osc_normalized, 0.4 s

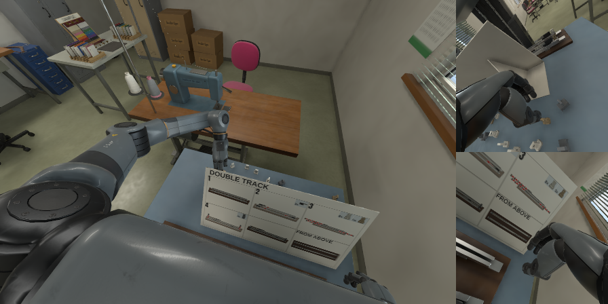R 155 -355 129, 0 0 -100, 100 -9 0, 29, tips 17 24 123, 26 69 125, 6 70 124, -13 40 66. L 475 174 110, -2 -2 -100, 94 34 -2, 29, tips 17 -24 123, 26 -70 124, 6 -70 124, -13 -40 67. Base. Camera 120 21 744, 56 17 -81, 29 -96 0

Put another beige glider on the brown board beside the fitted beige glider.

[0.000, 0.000, 0.000, 0.000, 0.000, 0.000, 0.38, 0.000, 0.000, 0.000, 0.000, 0.000, 0.000, 0.000, 0.000, 0.000, 0.000, 0.000, 0.000, 0.073, -0.173, -0.146, 0.014, -0.016, -0.567, 0.39, 0.000, 0.000, 0.000, 0.000, 0.000, 0.000, 0.000, 0.000, 0.000, 0.000, 0.000, 0.000, 0.000, 0.000, 0.000]
